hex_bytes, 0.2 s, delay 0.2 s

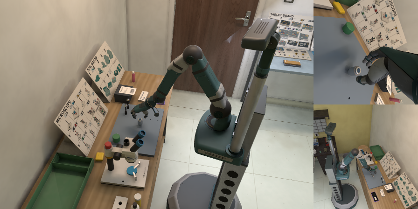R -61 1218 1263, 1 97 26, -100 0 4, 47, tips 15 16 124, 24 78 125, 6 78 125. Base. Camera 1321, 2 66 75, 100 -4 0

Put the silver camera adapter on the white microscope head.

8418018FB800800800845800800800800800800800800800800800800
